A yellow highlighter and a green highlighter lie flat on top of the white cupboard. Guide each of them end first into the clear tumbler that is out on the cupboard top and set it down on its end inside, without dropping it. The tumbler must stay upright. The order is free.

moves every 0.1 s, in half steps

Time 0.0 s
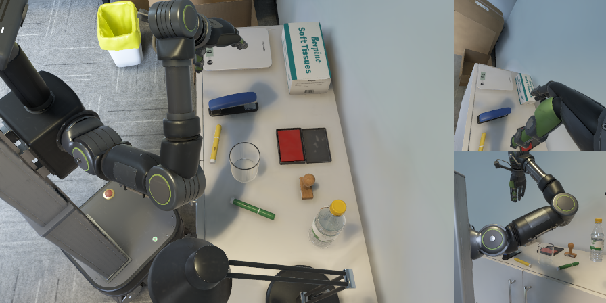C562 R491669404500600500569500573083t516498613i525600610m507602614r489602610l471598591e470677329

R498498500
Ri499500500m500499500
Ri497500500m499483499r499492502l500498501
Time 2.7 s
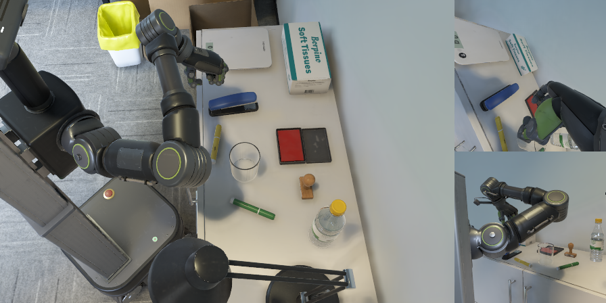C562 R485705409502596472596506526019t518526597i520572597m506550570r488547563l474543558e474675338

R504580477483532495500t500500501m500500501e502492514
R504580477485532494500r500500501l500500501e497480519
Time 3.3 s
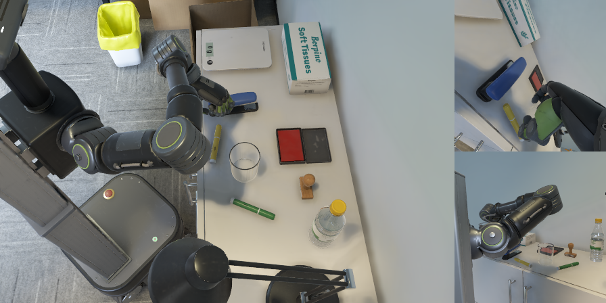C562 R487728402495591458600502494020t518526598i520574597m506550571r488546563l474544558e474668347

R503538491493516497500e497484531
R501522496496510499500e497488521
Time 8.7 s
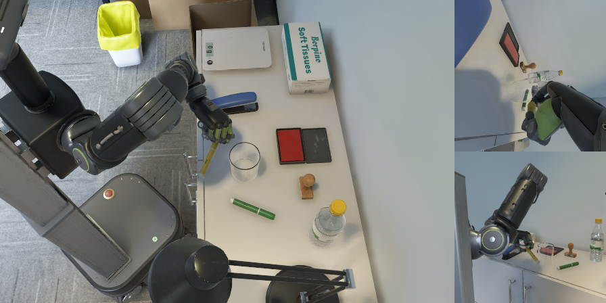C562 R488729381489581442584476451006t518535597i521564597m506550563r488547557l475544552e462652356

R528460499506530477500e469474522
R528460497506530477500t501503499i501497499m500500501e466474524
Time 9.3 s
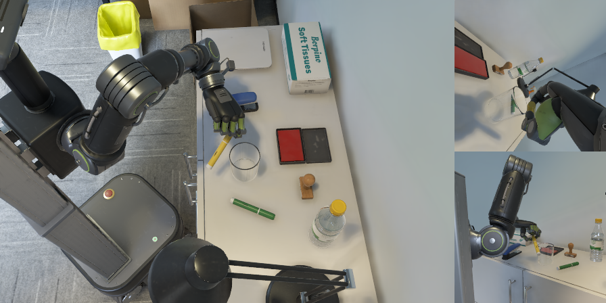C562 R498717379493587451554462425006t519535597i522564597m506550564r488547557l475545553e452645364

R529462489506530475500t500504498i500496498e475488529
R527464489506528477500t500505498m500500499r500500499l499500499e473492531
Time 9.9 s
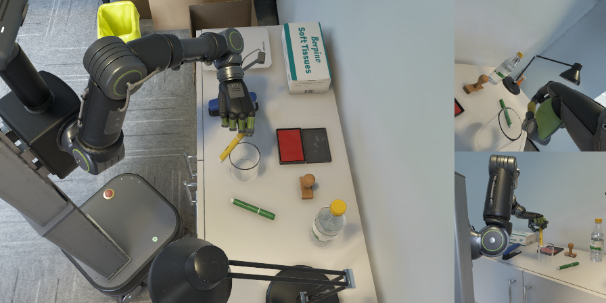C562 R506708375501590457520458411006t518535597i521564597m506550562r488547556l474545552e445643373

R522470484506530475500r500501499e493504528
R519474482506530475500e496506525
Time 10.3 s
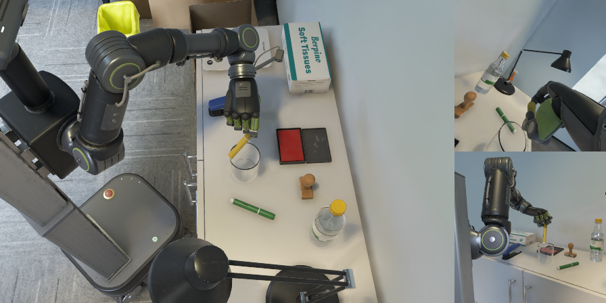C562 R512701371510591460489461408006t518535597i521564597m506550562r488548555l474546551e445644378

R515480483506528477500
R515482481506530475500
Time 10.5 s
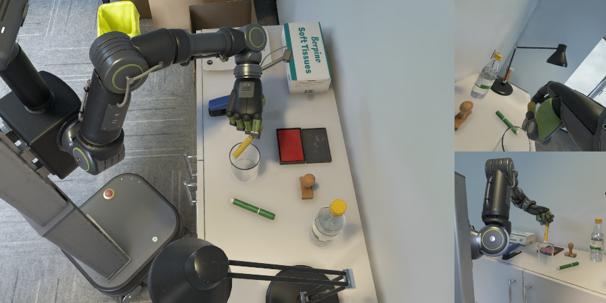C562 R513700370512591461480464409006t518535597i521564597m506550562r488548555l474546551e446644378

R511484482506530475500
R511486482506530477500
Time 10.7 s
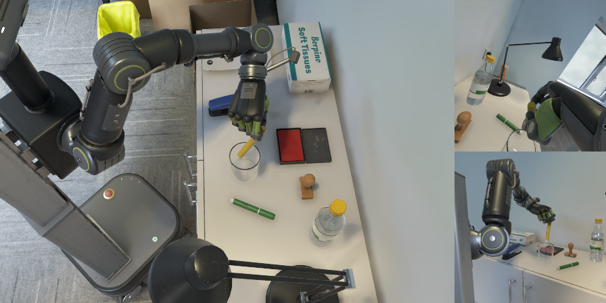C562 R515698367517591461463469412006t518535597i521564597m506550562r488548555l474546551e447645378

R509490480506530477500
R507492481506530475500
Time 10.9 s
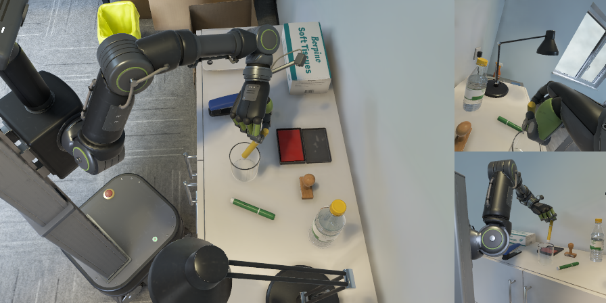C562 R516697365521590461451475416006t518535597i521564597m506550562r488548555l474546551e449645377

R505496483506526477500
R504498485505522481500
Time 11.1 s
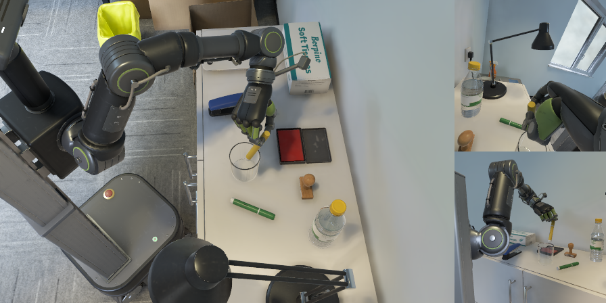C562 R517697363525589461442481421006t518535597i521564597m506550562r488548555l474546551e449646377

R506502489504518485500
R508502490503512491500t502505498i501495498m500500499
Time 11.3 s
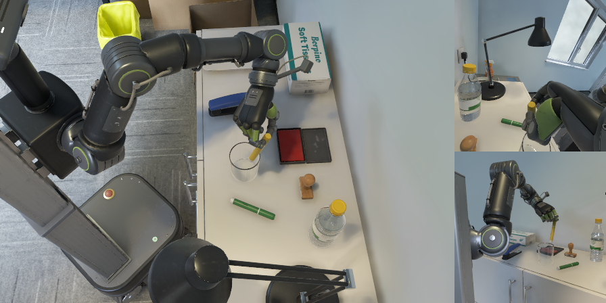C562 R518697362526588460436485424006t518535597i521564597m506550562r488548555l474546551e450646377

R507504495501506496500t501503499i500497499m501500500r500499501
Rm500500501l500499501
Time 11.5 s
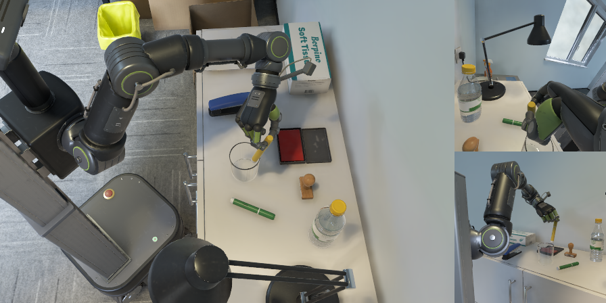C562 R519698361527588460435486425006t518535597i521564597m507550561r488548555l474546551e451647376

Rm500500502r500499502
hold
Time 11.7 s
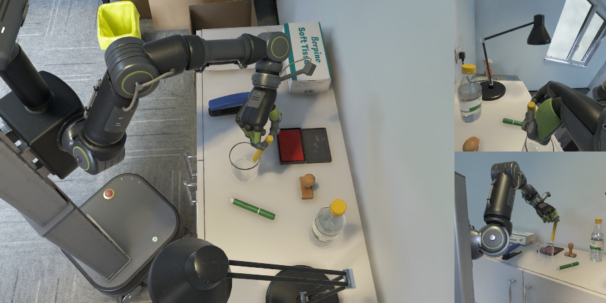C562 R519698361527588460435486425006t518535597i521564597m507550563r488547556l474545552e452647376

hold
R492508503
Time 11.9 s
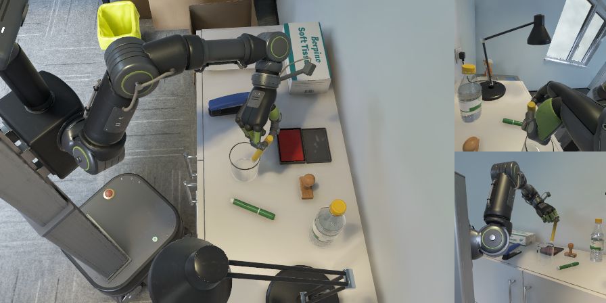C562 R519698361527588460435486425006t518535597i521564597m507550563r488547557l474545552e451647376

R487520506
R481540509e494498511
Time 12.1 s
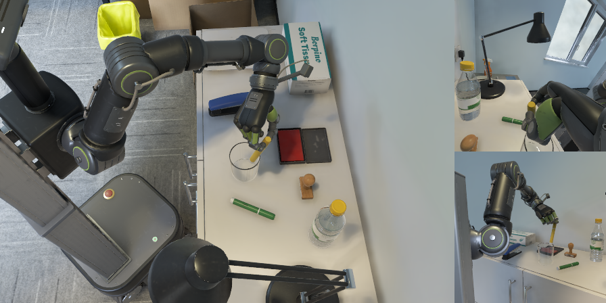C562 R518701362527588460435486425006t518535597i521564597m507550563r488547557l474545552e451647377

R477556508e496500513
R477564506e502504510
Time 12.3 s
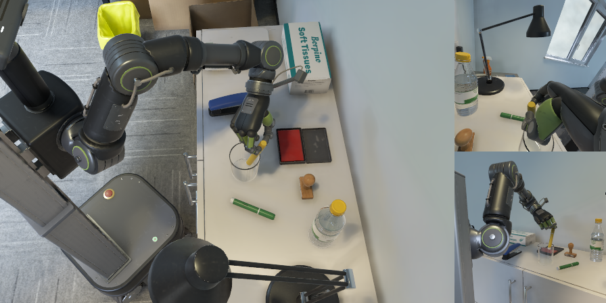C562 R515708363527588460435486425006t518535597i521564597m507550563r488547557l474545552e451647378

R480564503i501496498e505506507
R482556503t501505498
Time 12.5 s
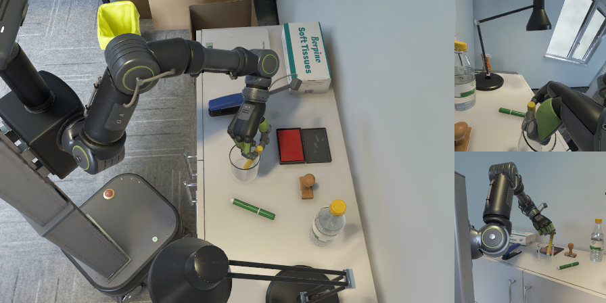C562 R514713363527588460435486425006t518535597i521564597m507550563r488547557l474545552e451647379

R485542505t501504498
R489528504t501505498m500500499r500500499
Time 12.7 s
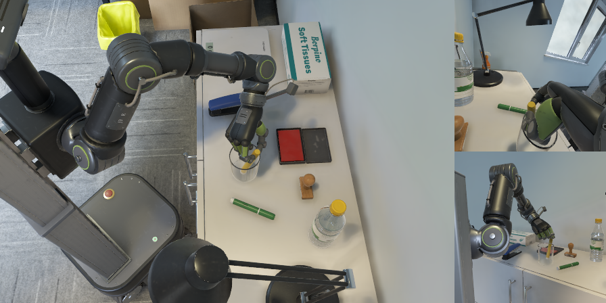C562 R512719364527588460435486425006t518535597i521564597m507550563r488547557l474545552e452648380

R492520501t501503499i500497499
R492514501m500499500r499500500
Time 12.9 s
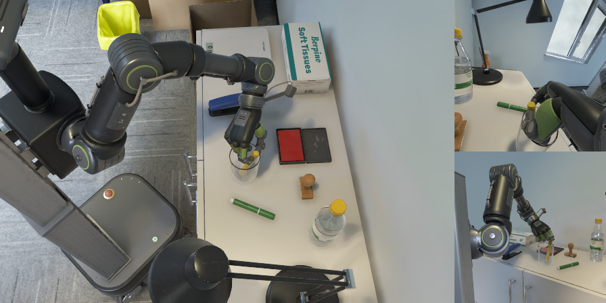C562 R512720364527588460435486425006t518535597i521564597m507550563r488547556l474545552e452648380

R494510501m500500501r500500501
hold
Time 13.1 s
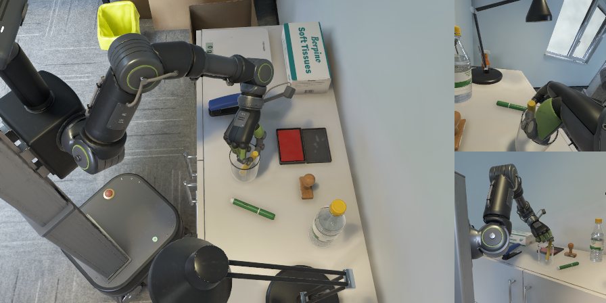C562 R511722364527588460435486425006t519535597i521564597m507550563r488547557l474545552e453648380

Rl501500501
hold
Rt500503499
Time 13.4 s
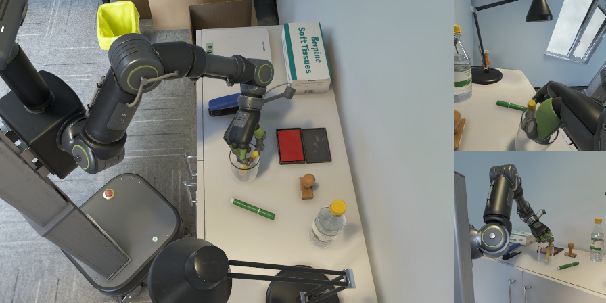C562 R511722364527588460435486425006t519535597i521564597m507550564r488547557l475545553e453649380

hold
Rt500502499i500498499
R498498500t501500500i500499500
Rt500499500i500501500
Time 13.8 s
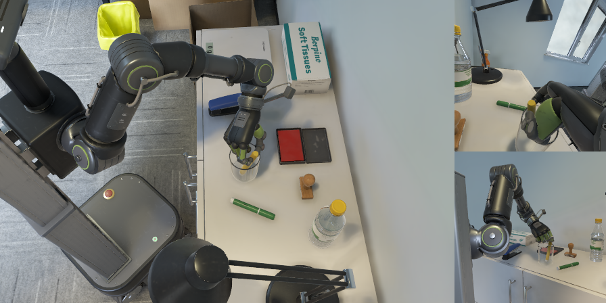C562 R511722364527588460435486425006t519535597i521564597m507550564r488547557l475545553e453649380

Rt500498500i500502500
Rt500497501i500503500
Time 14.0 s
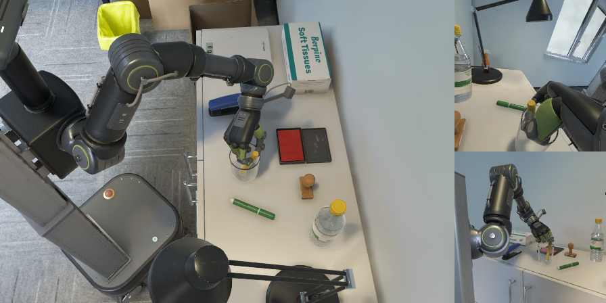C562 R511722364527588460435486425007t519534597i521565597m507550564r488547557l475545553e453648380

Rt500497501i500503500
R498490500t500492500i499509501m500500503r500500502l500500501
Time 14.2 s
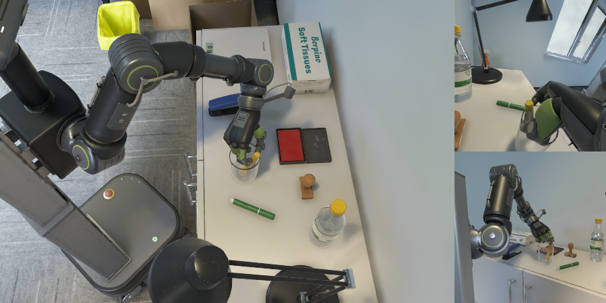C562 R511722364527588460435486425010t519532598i521567597m507550564r488547557l475545553e453648380

R498476500m500500504r500501503l499500502
R499456496505498505500i499506500m500500505l500500503
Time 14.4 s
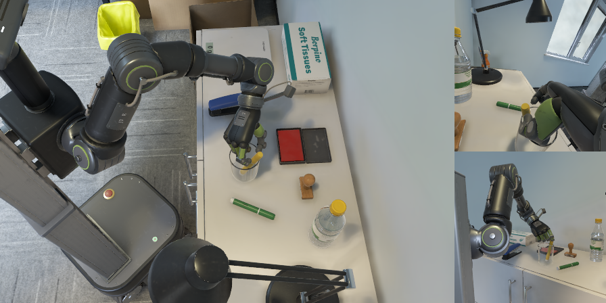C562 R511721364526588460435486425015t519529598i521571598m507550565r488547558l475545553e452648380

R504436489512496512500t499498500m500500504r500499504l500499503
R510436478518494521500m500500503l500499503
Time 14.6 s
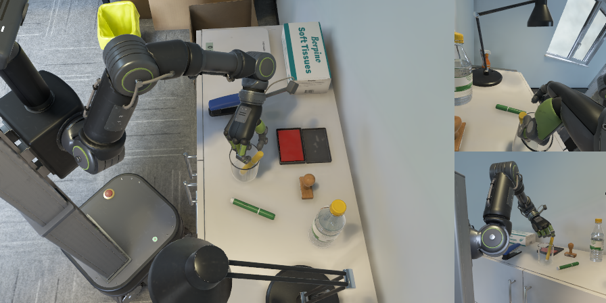C562 R512713363523590464437486424021t519525597i520575598m507550568r488548561l474545556e451646376

R515458467521494525500r500499503
R518488460523494528500m500500501
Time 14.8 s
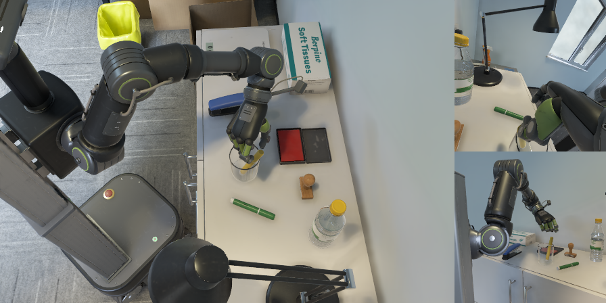C562 R513709360516595472440487421021t518525597i520575598m507550570r488546563l474544557e452645371

R519512456523494528500r500500501l500500501
R517528458523492528500
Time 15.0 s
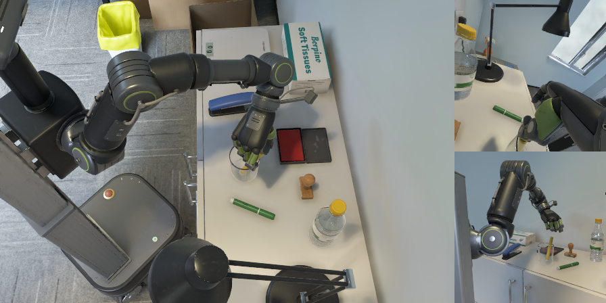C562 R515709357509597479442487419021t518525598i520575598m507550570r488547563l474544557e455647366

R516534463523492527500e535524468
R514538465523494527500
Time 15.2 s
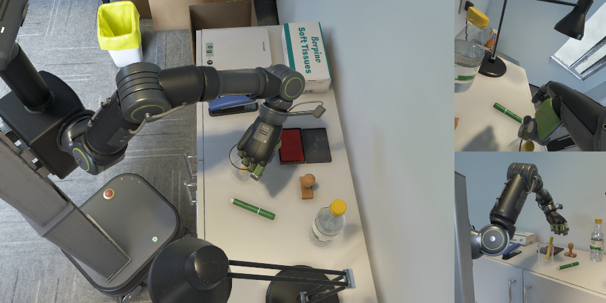C562 R516712353499599487446489417021t518525598i520575598m507550570r488546564l474544558e459649362

R513540467523494528500
R511540468523492528500
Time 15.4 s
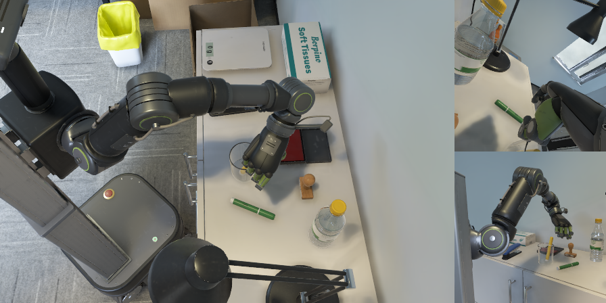C562 R518718348487599498449491414021t518525598i520575598m507550570r488546564l474544558e463653359

R511540468523492527500
R509542468521492527500
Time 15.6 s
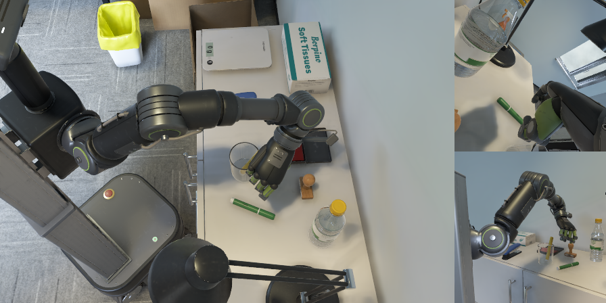C562 R519722345477597506453494412021t518525598i520575598m507550570r488546564l474544558e467657355

R509544468521492529500
R507542468521494525500
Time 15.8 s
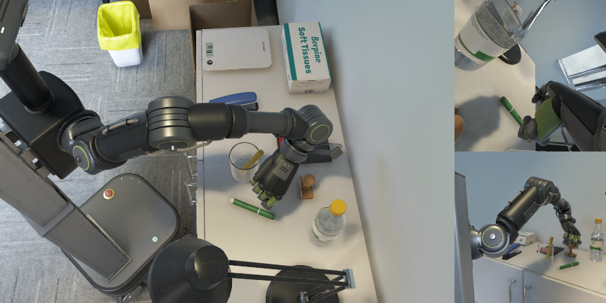C562 R520727342466593513456496410021t518525598i520575598m507550570r488546564l474544558e471662353

R505542469518496519500
R502536473513496514500
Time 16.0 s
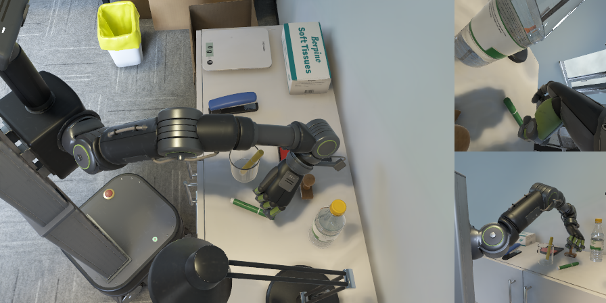C562 R520731339459589518457499410021t518525598i520575598m507550570r488546564l474544558e474667351

R499526480
R498516488
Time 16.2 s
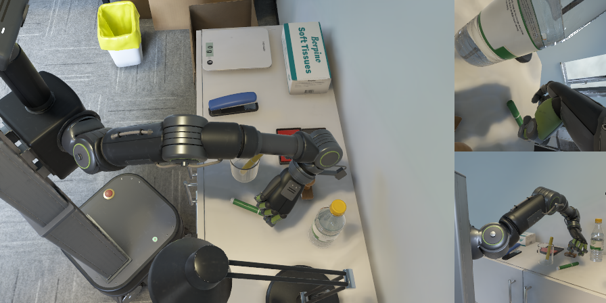C562 R520734336456587520458500409021t518525598i520575598m507550570r488546564l474544558e475670349

hold
hold
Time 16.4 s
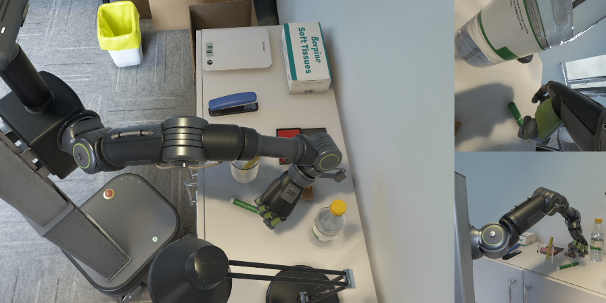C562 R520735336456587520458500409021t518525598i520575598m507550570r488546564l474544558e475670349

hold
R498510500
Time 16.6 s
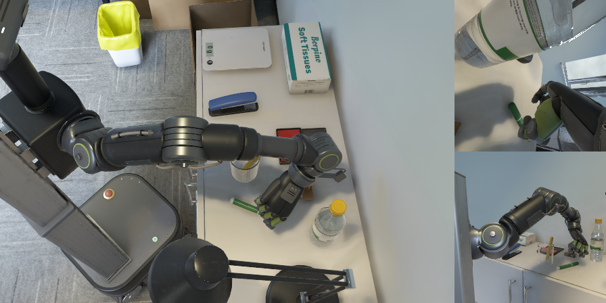C562 R520735336456588520458500409021t518525598i520575598m507550570r488546564l474544558e475670349

R500526500500502500500
R500538500
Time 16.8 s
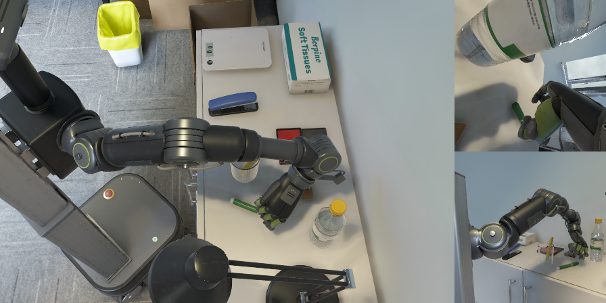C562 R520738336456588520458500409021t518525598i520575598m507550570r488546564l474544558e476672349

R498542500
R498536500
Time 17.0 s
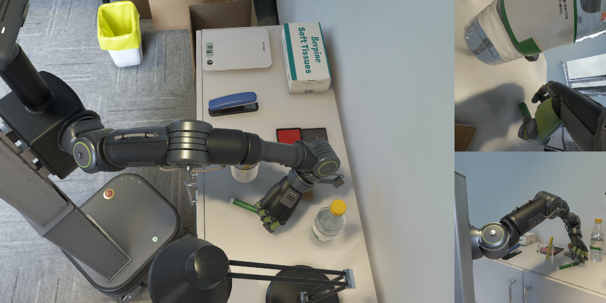C562 R520743336456587520458500409021t518525598i520575598m507550570r488546564l474544558e477674349

R498530500
R498520500e505510507
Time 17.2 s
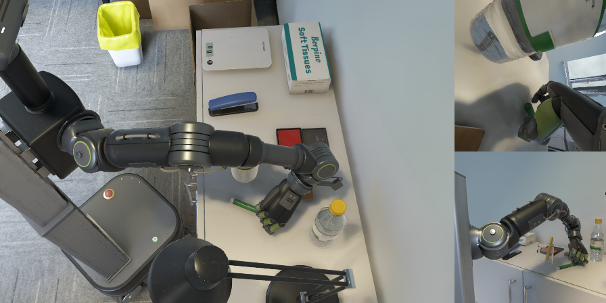C562 R520746335456587520457500410021t518525598i520575598m507550570r488546564l474544558e478675349

R498514500
hold
